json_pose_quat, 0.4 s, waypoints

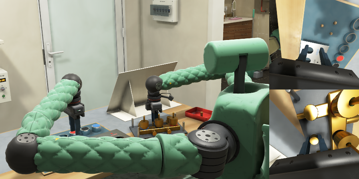R 578 -274 27, 0 0 -100, -74 67 0, 27. L 709 169 123, 0 0 -100, 94 -35 0, 38. Camera -335 1214 737, 55 -79 -29, -83 -56 -3
{"right": {"position": [0.578, -0.274, 0.027], "rotation": [0.001, 0.404, -0.915, 0.001], "gripper": 0.027}, "left": {"position": [0.709, 0.169, 0.123], "rotation": [0.000, -0.822, -0.569, 0.002], "gripper": 0.038}}

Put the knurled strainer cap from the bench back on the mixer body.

{"right": {"position": [0.582, -0.268, 0.078], "rotation": [0.001, 0.396, -0.918, -0.001], "gripper": 0.000}}
